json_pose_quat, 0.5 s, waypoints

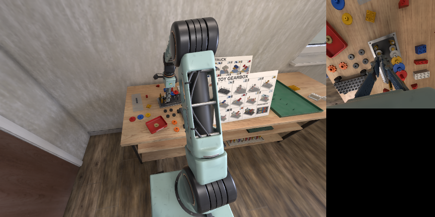R 577 9 71, 0 0 -100, 100 5 0, 10. Base. Head -8 48. Camera -2 124 604, 66 -9 -74, -14 -99 0
{"arm": {"position": [0.577, 0.009, 0.071], "rotation": [0.000, 0.689, 0.725, 0.002], "gripper": 0.010}, "base": [0.000, 0.000, 0.000], "head": [-0.138, 0.836]}

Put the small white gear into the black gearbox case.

{"arm": {"position": [0.577, 0.009, 0.070], "rotation": [-0.001, 0.689, 0.725, 0.002], "gripper": 0.022}, "head": [-0.136, 0.834]}
